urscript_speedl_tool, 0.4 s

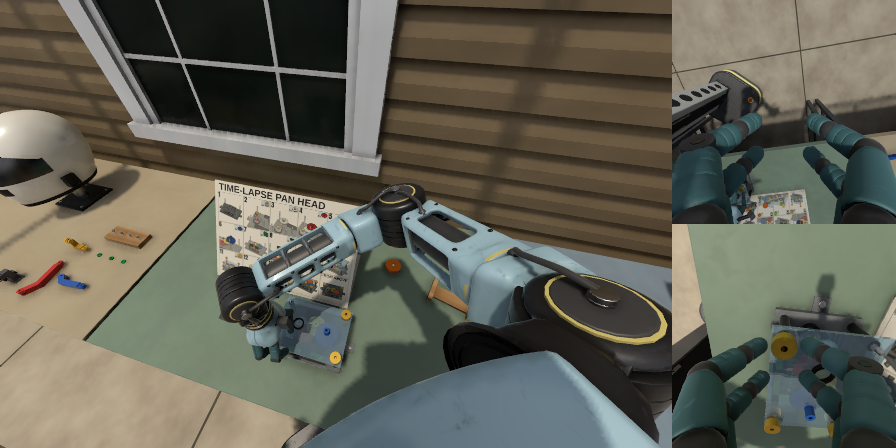R -128 587 173, 13 99 -2, 14 0 99, 29, tips 19 -23 131, 19 23 131, -19 23 131, -19 -23 131. L -499 305 -155, 0 100 0, -91 0 42, 40, tips 19 28 131, 19 -28 131, -19 -28 131, -19 27 131. Base. Head -30 48. Camera 677, 0 74 67, 100 0 0

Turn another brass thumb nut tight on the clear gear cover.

speedl(in_tool([0.011, 0.030, -0.003, -0.25, 0.00, -1.89]), a=5) # right
rq_move(201) # right
set_thumb([0.001, 0.013, -0.001]) # right
set_index([0.000, -0.010, 0.000]) # right
set_middle([0.000, -0.011, 0.000]) # right
set_ring([0.000, 0.013, 0.000]) # right
speedl(in_tool([0.000, 0.000, 0.000, 0.00, 0.00, 0.00]), a=5) # left
rq_move(163) # left
set_thumb([0.000, 0.000, 0.000]) # left
set_index([0.000, 0.000, 0.000]) # left
set_middle([0.000, 0.000, 0.000]) # left
set_ring([0.000, 0.000, 0.000]) # left
set_base([0.000, 0.000, 0.000])
set_head([0.00, 0.00])
